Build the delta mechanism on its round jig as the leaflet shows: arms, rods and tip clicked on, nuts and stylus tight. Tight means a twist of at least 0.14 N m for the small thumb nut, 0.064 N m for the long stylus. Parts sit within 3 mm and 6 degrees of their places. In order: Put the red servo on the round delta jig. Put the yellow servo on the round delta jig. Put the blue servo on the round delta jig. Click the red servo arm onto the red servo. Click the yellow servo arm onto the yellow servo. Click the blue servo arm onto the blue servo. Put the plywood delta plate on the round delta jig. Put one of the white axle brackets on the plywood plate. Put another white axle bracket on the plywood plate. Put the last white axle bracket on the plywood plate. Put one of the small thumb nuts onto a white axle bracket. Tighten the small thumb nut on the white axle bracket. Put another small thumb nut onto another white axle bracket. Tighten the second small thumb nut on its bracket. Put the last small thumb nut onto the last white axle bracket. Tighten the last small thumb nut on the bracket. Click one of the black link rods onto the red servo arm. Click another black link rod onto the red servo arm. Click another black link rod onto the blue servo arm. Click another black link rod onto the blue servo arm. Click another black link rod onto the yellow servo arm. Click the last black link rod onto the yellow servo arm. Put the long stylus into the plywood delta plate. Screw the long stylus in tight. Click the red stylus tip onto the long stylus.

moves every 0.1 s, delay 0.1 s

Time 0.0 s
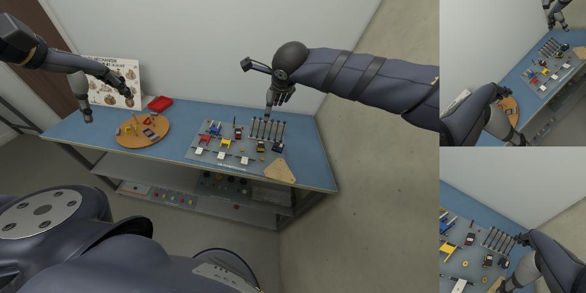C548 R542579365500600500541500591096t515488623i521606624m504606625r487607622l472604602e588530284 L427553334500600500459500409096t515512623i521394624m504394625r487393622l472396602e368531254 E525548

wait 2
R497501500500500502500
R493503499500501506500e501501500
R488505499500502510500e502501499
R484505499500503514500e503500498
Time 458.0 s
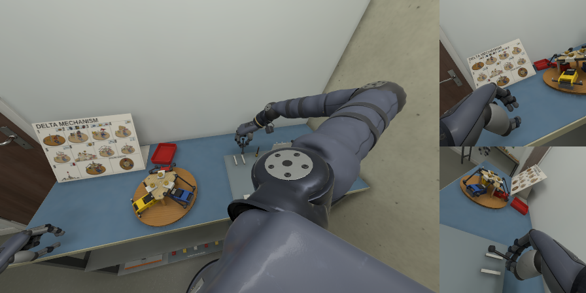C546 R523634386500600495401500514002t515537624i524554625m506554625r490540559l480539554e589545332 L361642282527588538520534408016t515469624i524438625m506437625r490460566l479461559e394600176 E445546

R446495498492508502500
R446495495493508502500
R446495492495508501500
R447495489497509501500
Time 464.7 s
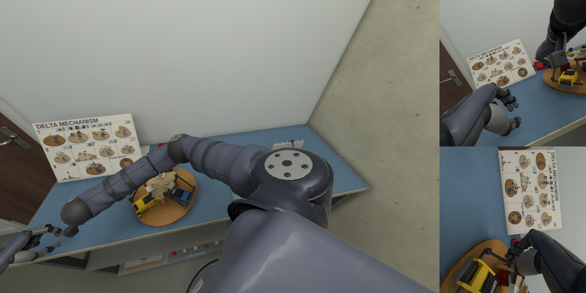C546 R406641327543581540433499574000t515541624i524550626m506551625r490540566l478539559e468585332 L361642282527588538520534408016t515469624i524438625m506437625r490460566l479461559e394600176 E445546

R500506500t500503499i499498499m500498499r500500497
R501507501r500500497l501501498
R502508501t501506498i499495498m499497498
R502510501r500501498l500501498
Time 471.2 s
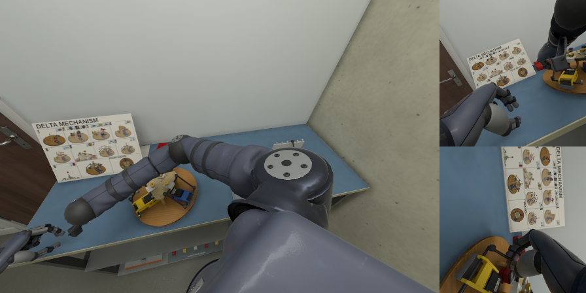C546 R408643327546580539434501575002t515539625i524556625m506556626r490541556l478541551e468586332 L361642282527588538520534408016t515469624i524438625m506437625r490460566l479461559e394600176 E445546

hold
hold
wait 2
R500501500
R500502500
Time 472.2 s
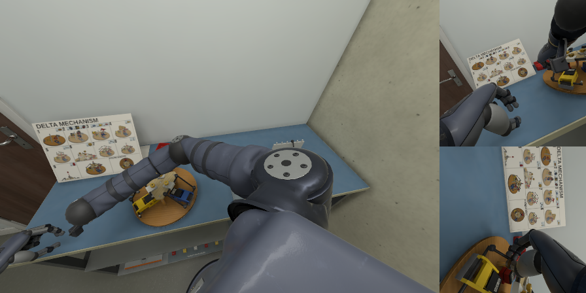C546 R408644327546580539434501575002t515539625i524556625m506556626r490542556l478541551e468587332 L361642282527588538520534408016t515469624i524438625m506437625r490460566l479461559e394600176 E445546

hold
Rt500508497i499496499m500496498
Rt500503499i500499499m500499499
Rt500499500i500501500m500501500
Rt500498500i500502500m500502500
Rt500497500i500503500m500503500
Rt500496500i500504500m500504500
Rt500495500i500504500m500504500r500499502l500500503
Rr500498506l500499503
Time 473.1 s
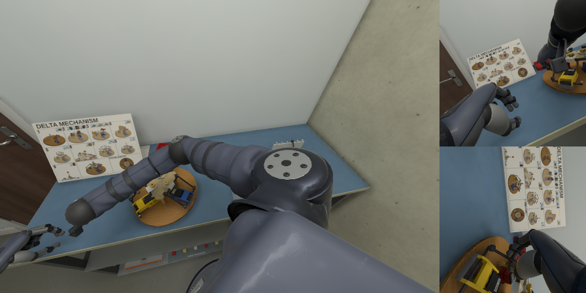C546 R407644327546580539434501575009t514535624i524559625m506559625r490543556l478541551e468587332 L361642282527588538520534408016t515469624i524438625m506437625r490460566l479461559e394600176 E445546

Rr500499505l501498506
Rl500499504
Rr500500502l500500503
Rr500500502l500500502
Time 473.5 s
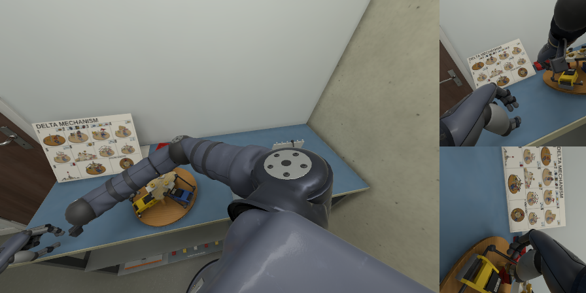C546 R407644327546580539434501575015t514532624i524562625m506562626r490541561l478540556e468587332 L361642282527588538520534408016t515469624i524438625m506437625r490460566l479461559e394600176 E445546

hold
Rr500500502
Rr500500502l501500501
R501498500
R501488500
R500478500500500501500r500499501l500499501
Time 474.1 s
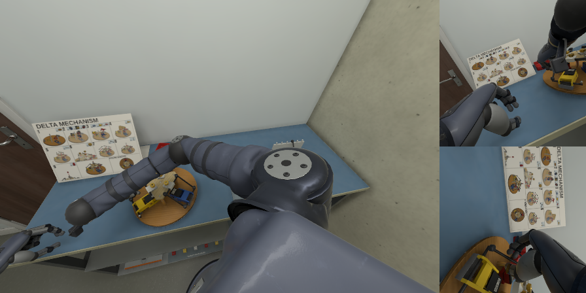C546 R408644327546580539434501575015t514532624i524562625m506562626r490541565l479540559e468587332 L361642282527588538520534408016t515469624i524438625m506437625r490460566l479461559e394600176 E445546

R501475501497496505500
R502476502494492509500
R505479506492490511500
R506482509491489511500
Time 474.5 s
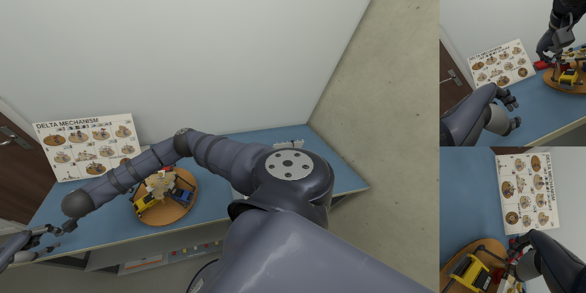C546 R408634327538584538430499571015t514532624i524562625m506562626r490540566l478539560e472583339 L361642282527588538520534408016t515469624i524438625m506437625r490460566l479461559e394600176 E445546

R506486513490488511500
R506489515489488511500e541492528
R508493516489489511500e543492525
R508495517489489510500
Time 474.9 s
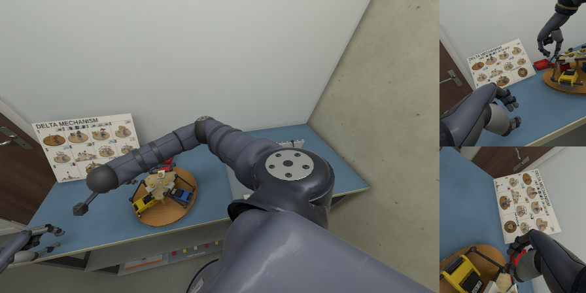C546 R409628332517594529419496558015t514532624i524562625m506562626r490540566l478539560e488580351 L361642282527588538520534408016t515469624i524438625m506437625r490460566l479461559e394600176 E445546

R508497518488488509500
R508498519487488509500
R508499519487489509500
R507500519487489509500
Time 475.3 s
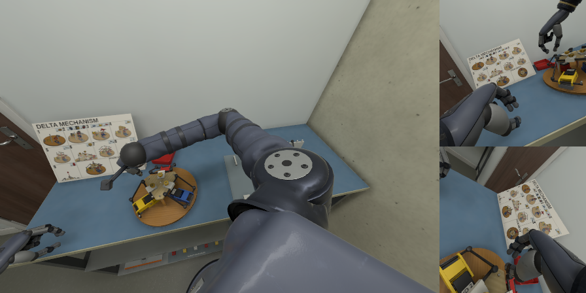C546 R412627339499599514410493544015t514532624i524562625m506562626r490540566l478539560e507578359 L361642282527588538520534408016t515469624i524438625m506437625r490460566l479461559e394600176 E445546

R507502519487489508500
R507503519486489507500
R507504519486488507500
R506505519486488507500
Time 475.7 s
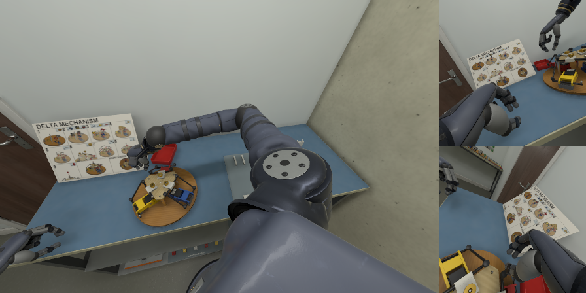C546 R414628346487599493405490530015t514532624i524562625m506562626r490540566l478539560e522575361 L361642282527588538520534408016t515469624i524438625m506437625r490460566l479461559e394600176 E445546

R506507519485489506500
R505508519485489505500e505512497
R504510517485489505500e499522494
R504513514485488504500
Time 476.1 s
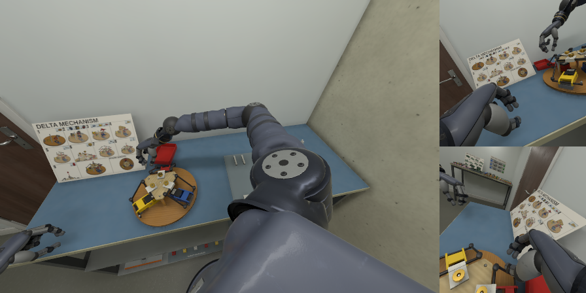C546 R417630354482593469402486516015t514532624i524562625m506562626r490540566l478539560e528576361 L361642282527588538520534408016t515469624i524438625m506437625r490460566l479461559e394600176 E445546

R502514511485488504500
R501516508485488503500
R501515504488490502500
R500512502491493502500
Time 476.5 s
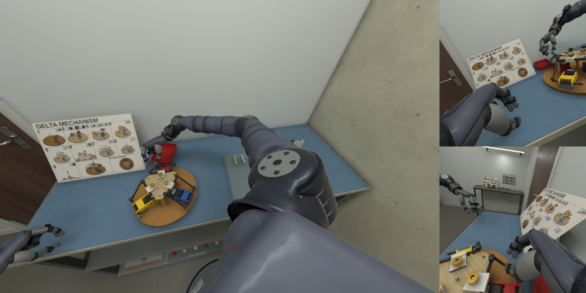C546 R418636358485583446401483502015t514532624i524562625m506562626r490540566l478539560e521586357 L361642282527588538520534408016t515469624i524438625m506437625r490460566l479461559e394600176 E445546

R500511501495496501500
R500510500
R500506500
hold
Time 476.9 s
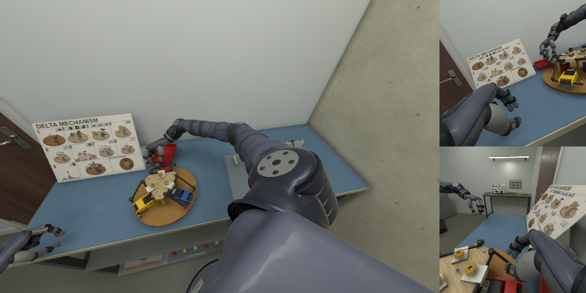C546 R418641359487577438402482497015t514532624i524562625m506562626r490540566l478539560e515591355 L361642282527588538520534408016t515469624i524438625m506437625r490460566l479461559e394600176 E445546

hold
R500504497
R499508495499500500500
R499508494
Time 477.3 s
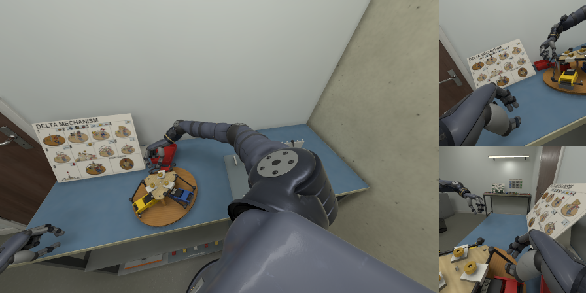C546 R418642358487578438402482497015t514532624i524562625m506562626r490540566l478539560e515591355 L361642282527588538520534408016t515469624i524438625m506437626r490460566l479461559e394600176 E445546

R499506496500501500500
R499503497
hold
hold
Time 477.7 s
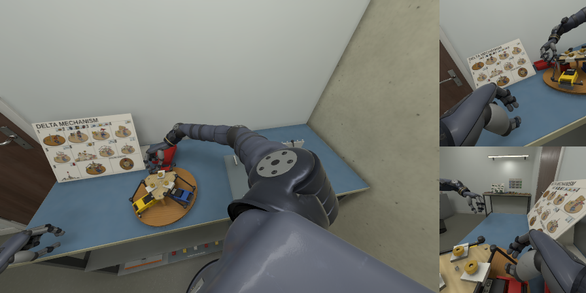C546 R418644356487577438402482498015t514532624i524562625m506562626r490540566l478539560e515593354 L361642282527588538520534408016t515469624i524438625m506437625r490460566l479461559e394600176 E445546

hold
Rt501505500i500495500m500495500
hold
Rt500505500i500495500m500494500
Rt500505500i500495500m500494500
Rt500505500i500495500m500499500
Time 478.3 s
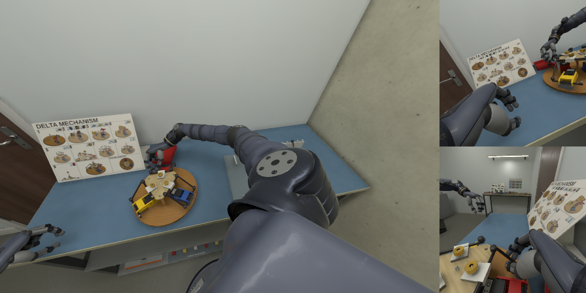C546 R418644356487577438402482498006t515536624i524557625m506557626r490540566l478539560e515593354 L361642282527588538520534408016t515469624i524438625m506437625r490460566l479461559e394600176 E445546

Rt500503500m500500499
Rt500504498i499498499m500496498
Rt501508497i499496498m500493497r500500497l501501498
Rt501510496i498495497
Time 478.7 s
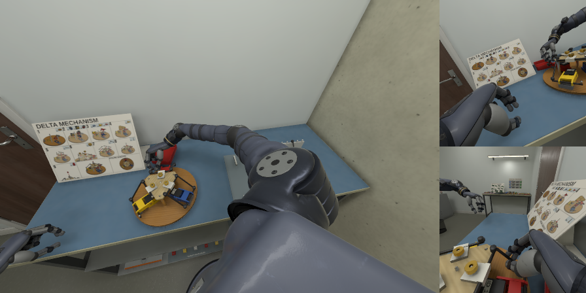C546 R417644356487577438402482498003t515538625i524556626m506556626r490540566l478539560e515593354 L361642282527588538520534408016t515469624i524438625m506437625r490460566l479461559e394600176 E445546

Rt501510497m500493497r500500497l501501497
R501500500i499495498r500500497l501500497
hold
Rr500500497l500500498
Rr500500497l500500498
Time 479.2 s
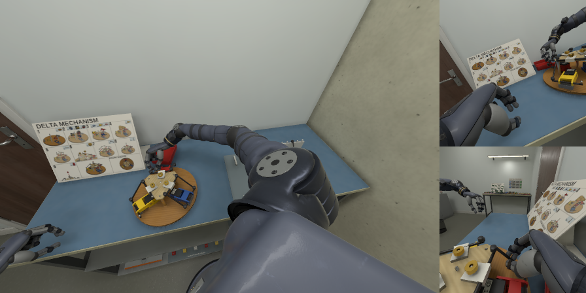C546 R418644356487577438402482498002t515538624i524555625m507555626r490540561l479539556e515593354 L361642282527588538520534408016t515469624i524438625m506437626r490460566l479461559e394600176 E445546

hold
Rr500501497l500501498
R501498500
hold
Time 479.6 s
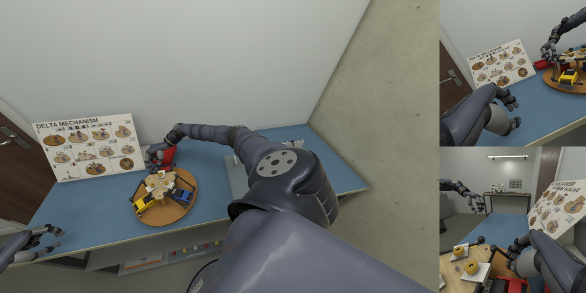C546 R418644356487577438402482498002t515539624i524555625m507555626r490541558l479540553e515593354 L361642282527588538520534408016t515469624i524438625m506437625r490460566l479461559e394600176 E445546

R500498500r500501499l500501498
hold
R501498500
Rr499501499
hold
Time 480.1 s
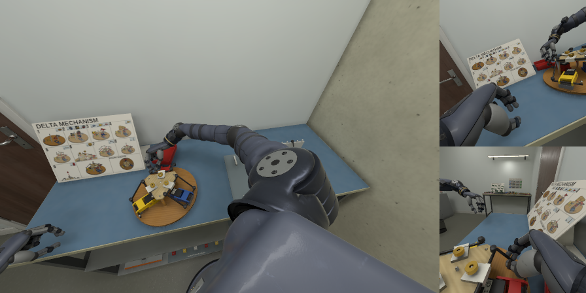C546 R418644356487577438402482498002t515538624i524555625m507555626r490542556l478541551e515593354 L361642282527588538520534408016t515469624i524438625m506437626r490460566l479461559e394600176 E445546

hold
hold
R500500500
R500501500
R501501500t502510496r500501500
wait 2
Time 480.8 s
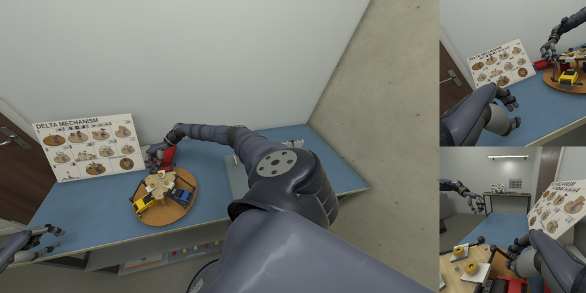C546 R418644356487577438402482498002t515539624i524555625m507555626r490543556l478541551e515593354 L361642282527588538520534408016t515469624i524438625m506437626r490460566l479461559e394600176 E445546

hold
Rt501508498i499497499m499495498
Rt500503499i500499499m500498499
Rt500499500i500501500m500501500
Rt500498500i500502500m500502500
Rt500497500i500503500m500503500
Rt500496500i500504500m500504500
Rt500496500i500504500m500505499r500498503l500500503
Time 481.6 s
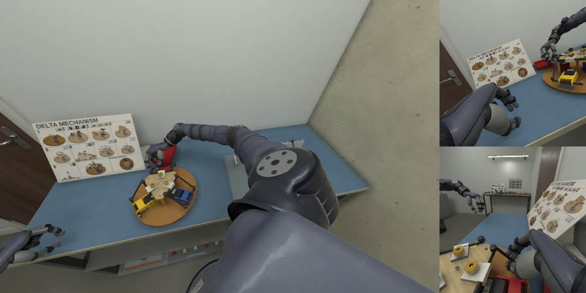C546 R418644356487577438402482498006t515536624i524558625m507558626r490543556l478541551e515593354 L361642282527588538520534408016t515469624i524438625m506437625r490460566l479461559e394600176 E445546

Rr500497504l500499503
Rt500498500m499502499r500498506l501498506
Rm499500500l501499504
Rl500500503
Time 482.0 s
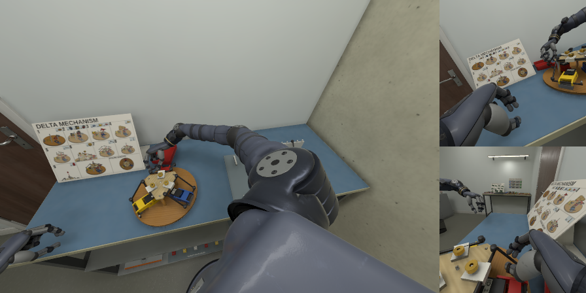C546 R418644356487577438402482498014t515533624i524561625m507563625r490540560l478540554e515593354 L361642282527588538520534408016t515469624i524438625m506437625r490460566l479461559e394600176 E445546

Rr500500502l500500502
Rr500500502
Rr500500502
Rr500500502l501500501
R500498500t500499500i500501500r500500502
R500488500
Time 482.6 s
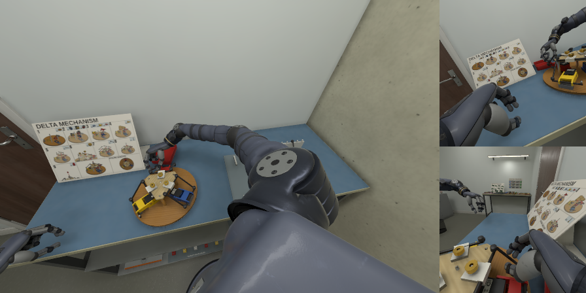C546 R418644356487577438402482498015t515532624i524561625m506562625r490540565l478540558e515593354 L361642282527588538520534408016t515469624i524438625m506437626r490460566l479461559e394600176 E445546

R504478501501500500500l500499501
R521475504505500500500
R540479507509500500500e547476512
R552487509511500499500
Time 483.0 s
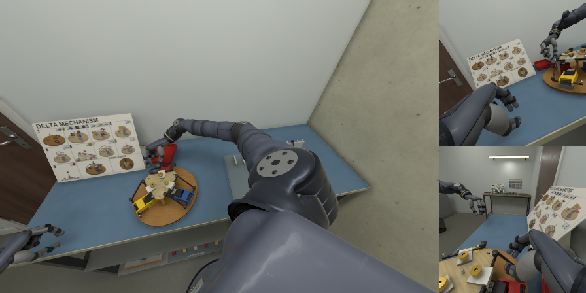C546 R421637357487579440402482497016t515531624i524562625m506562625r490540566l479539560e522589356 L361642282527588538520534408016t515469624i524438625m506437625r490460566l479461559e394600176 E445546

R555494509511500499500 L501499500
R555498509510499499500
R554500509510499499500
R553501509510500499500
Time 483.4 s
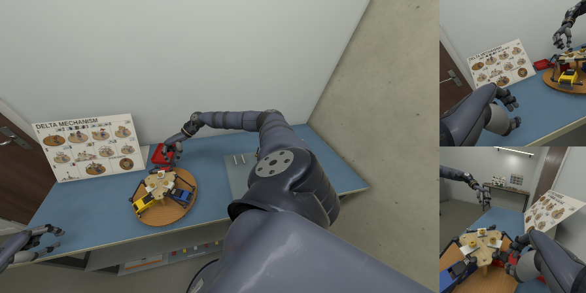C546 R444634361488588455402484495016t515531624i524562625m506562625r490540566l478539560e544578358 L361642282527588538520534408016t515469624i524438625m506437626r490460566l479461559e394600176 E445546

R554501509510500499500
R554500510511499499500
R554501509511499499500
R554501509510500499500
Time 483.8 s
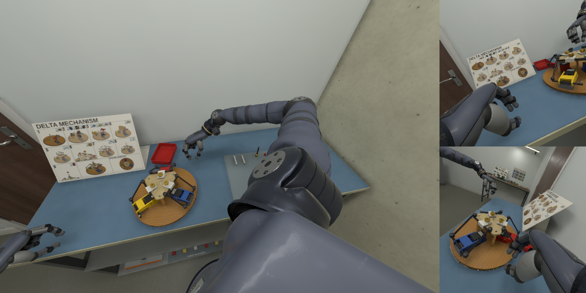C546 R468634366489595470401486492016t515531624i524562625m506562625r490540566l478539560e562564354 L361642282527588538520534408016t515469624i524438625m506437625r490460566l479461559e394600176 E445546

R554501509510500499500
R554501509511500500500
R554502509511499500500e519470482
R554501510511499499500e523482478
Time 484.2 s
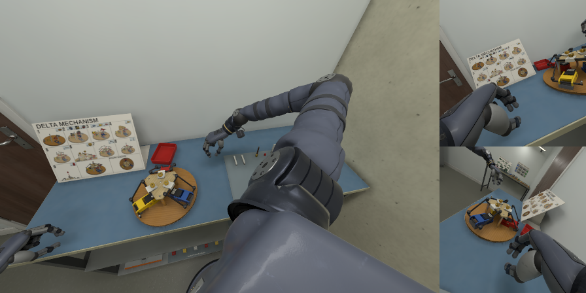C546 R491635371489598485401488490016t515531624i524562625m506562625r490540566l478539560e573545348 L361642282527588538520534408016t515469624i524438625m506437625r490460566l479461559e394600176 E445546

R554501510511500499500e526490475
R555502509511500499500e528496472
R555502509510500499500e528501470
R555502509510500499500e527508469
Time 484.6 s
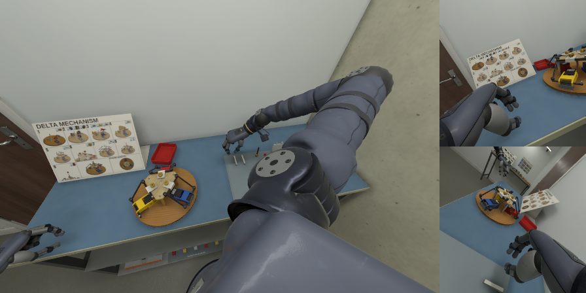C546 R515636376490599502401491488016t515531624i524562625m506562625r490540566l478539560e584539337 L361642282527588538520534408016t515469624i524438625m506437626r490460566l479461559e394600176 E445546

R555502509511499499500e527513466
R554502509511499500500e526519464
R554502509511500500500e524524462
R554502509511500499500e521529461
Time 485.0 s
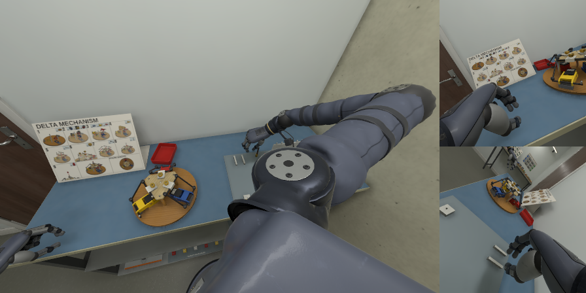C546 R539636381490598519401493486016t515531624i524562625m506562625r490540566l478539560e596545322 L361642282527588538520534408016t515469624i524438625m506437625r490460566l479461559e394600176 E445546

R554502509510500499500e516528467
R554502509510500500500
R554502509511500500500
R554502510511500499500
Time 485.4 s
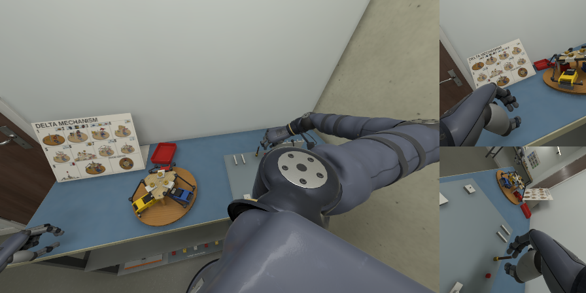C546 R562636386490594534401495485016t515531624i524562625m506562625r490540566l478539560e603556308 L361641282527588538520534408016t515469624i524438625m506437625r490460566l479461559e394600176 E445546

R554503510511500499500
R554505510511500500500
R552508509510500500500e495528499
R543511508509501499500e494527504
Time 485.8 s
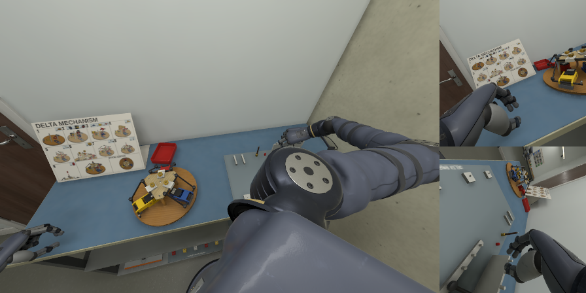C546 R586637390490587549401498484016t515531624i524562625m506562625r490540566l478539560e604565303 L361641282527588538520534408016t515469624i524438625m506437626r490460566l479461559e394600176 E445546

R532513506507501499500e493524506
R519512504505500499500e493520505
R508509502503500499500e495514503
R503505500
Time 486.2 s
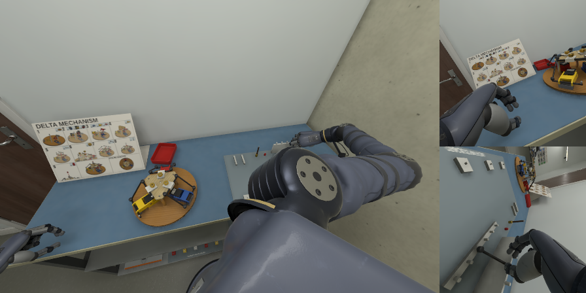C546 R600643393490581558401499484016t515531624i524562625m506562625r490540566l478539560e600577305 L361642282527588538520534408016t515469624i524438625m506437625r490460566l479461559e394600176 E445546

hold
R500500500500500500500
hold
hold
hold
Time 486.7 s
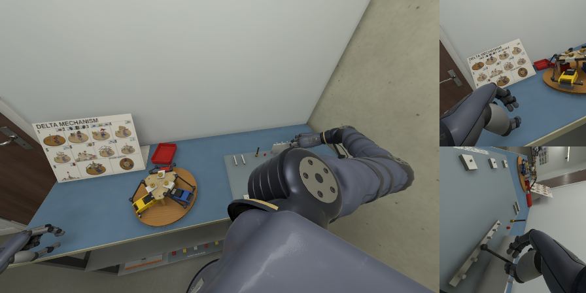C546 R601645393491580559401500484016t515531624i524562625m506562625r490540566l478539560e600579305 L361642282527588538520534408016t515469624i524438625m506437625r490460566l479461559e394600176 E445546

hold
R499499500
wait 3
R500501500
R500503500501501500500
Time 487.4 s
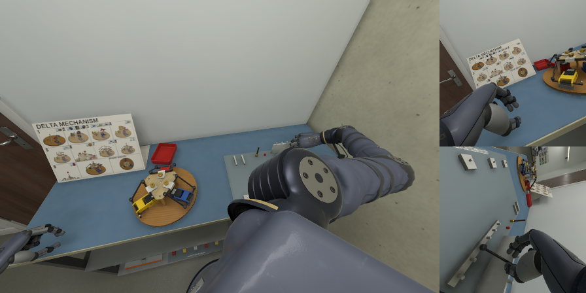C546 R601645393491580559401500484016t515531624i524562625m506562625r490540566l478539560e600579305 L361642282527588538520534408016t515469624i524438625m506437625r490460566l479461559e394600176 E445546

R500510500
R500516499500500500500
R500514500
R500509501
